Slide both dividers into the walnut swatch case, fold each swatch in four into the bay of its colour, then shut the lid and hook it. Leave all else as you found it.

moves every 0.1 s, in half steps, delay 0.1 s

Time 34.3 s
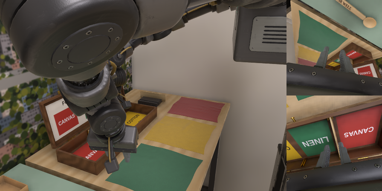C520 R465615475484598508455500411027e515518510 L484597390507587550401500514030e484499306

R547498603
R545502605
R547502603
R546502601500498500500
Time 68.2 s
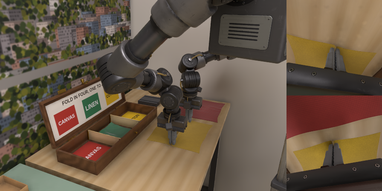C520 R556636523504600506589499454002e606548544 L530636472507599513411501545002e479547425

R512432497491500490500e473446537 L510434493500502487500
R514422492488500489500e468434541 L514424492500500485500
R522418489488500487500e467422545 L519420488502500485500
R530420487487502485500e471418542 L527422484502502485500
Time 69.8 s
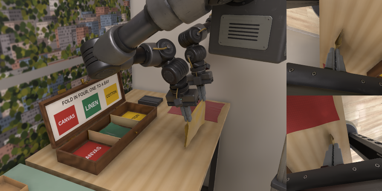C520 R568608517520597487587476456002e597517560 L542608466530594515414520547002e469536424

R439544533492502507500e475492493 L438548529494500500500
R437548533492502509500e478508488 L436552529494500500500
R439552533492500509500e482524482 L436554531496502499500
R441552534493500510500e483534478 L438554531496502501500
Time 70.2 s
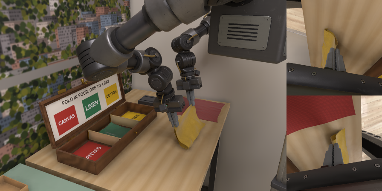C520 R555618524516597481587478456002e592518557 L529618473531595511414522547002e468537422

R439552534493502510500 L436554531494500502500
R439552534492502509500 L436554531494500500500
R437552533492502509500 L434552530494500500500
R437546533492502509500 L434546530494502502500
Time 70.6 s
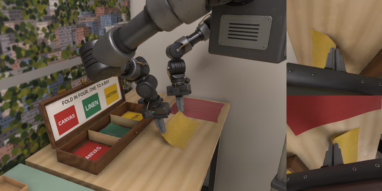C520 R543628530510596475588480457002e585525551 L517628479531595507415525546002e470537425

R441538532494502508500 L438538529494502502500
R450526527496500507500 L447528524
R461518522495500506514 L458520519496500501514
R475510516 L472510510
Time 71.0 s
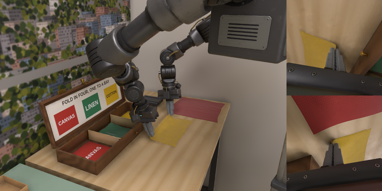C520 R533634535505595471588482457002e575529541 L507634484531595504415526546002e473537430

hold
R496500501 L494502500
hold
hold
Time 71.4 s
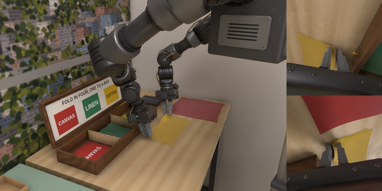C520 R531635536505595470589482457016e573529538 L505635485531595504415526546016e474537431

hold
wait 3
R502500499
R504498501
hold
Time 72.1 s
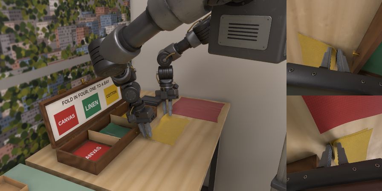C520 R531635536505595470589482457016e573529539 L505635485531595504415526546016e474537431

hold
hold
hold
R493492504509492502500 L493492504503494503500
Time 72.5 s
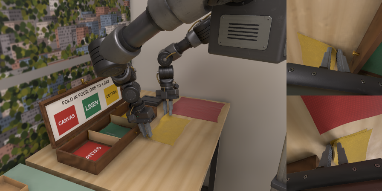C520 R532635536505595470588482457016e573529539 L505635485531595504415526546016e474537431

R487480506520484503500 L490480507508486506500
R488456503537470504500 L493456504515474508500
R493438496551458502528 L508438500520464511528e454494430
R480444487556452498500 L539444499528454511500e470512425
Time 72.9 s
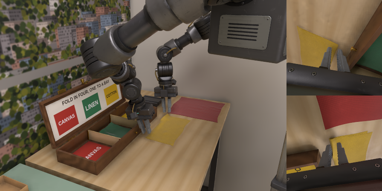C520 R529627537506600494596492472016e574521545 L504627486523596516407517533016e467536422

R466464477553452495500 L573464500532448509500e500540435
R456484465544450495500 L593484504531440506500e530566454
R456494457536444496500 L598494513526436505500e556576479
R468502449522434496500 L592500521518430503500e579578508
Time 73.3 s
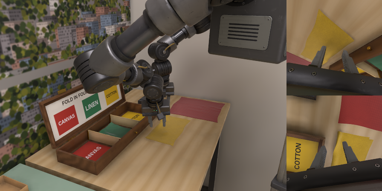C520 R522622531504596528600494506044e561517534 L520623487506591542400508496044e471546413

R479502444512426497500 L585500527509424502500
R492502444502424493500e491496490 L570500534504422499500
R496502443495426489500 L558500535501422496500
R499504446489426484500 L543504533498424492500
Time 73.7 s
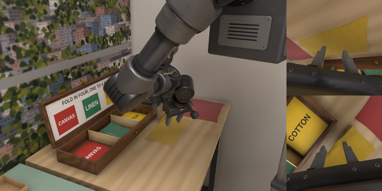C520 R519623519493595530583489555044e557516530 L534622493483589542417510446044e494562418

R500504450486428481500e504498507 L534506530495426491500
R500504458484438482500e507502508 L524506524494438493500
R502504470485452486500 L518504520495452497500
R501500483491472492500 L510502514498472499500
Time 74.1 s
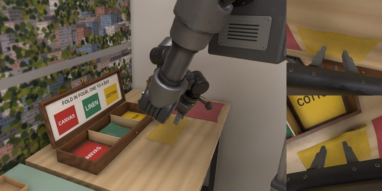C520 R519623511493598518550488586044e557515531 L539623499472592529449511415044e515569422

hold
hold
hold
R500500500
